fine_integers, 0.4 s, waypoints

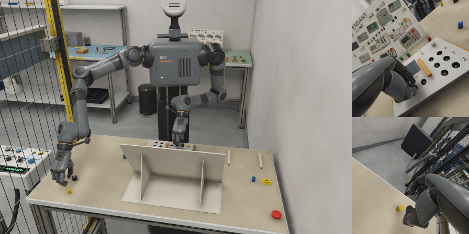R 608 -513 70, 0 0 -100, 97 -26 0, 14, tips 17 25 108, 26 67 109, 6 43 75, -13 40 66. L 314 -11 58, 0 0 -100, -97 26 0, 6, tips 17 -33 123, 24 -57 124, 6 -55 124, -14 -42 57. Camera 1590 -121 863, -89 7 -45, 8 100 0
60808,-51326,7031,24896,19146,48,1406,1692,2492,10763,2584,6747,10876,560,4348,7454,-1313,4047,6637,31352,-1064,5849,19145,-24867,-3,626,1706,-3325,12305,2440,-5689,12401,560,-5513,12430,-1352,-4246,5665

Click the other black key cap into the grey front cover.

60806,-51321,7034,24895,19147,46,1419,1697,2471,10764,2557,6679,10922,560,4356,7442,-1317,4046,6647,31330,-1116,5276,19139,-24873,10,0,1823,-5104,11707,2340,-4892,12101,560,-4446,11863,-1341,-4250,5657
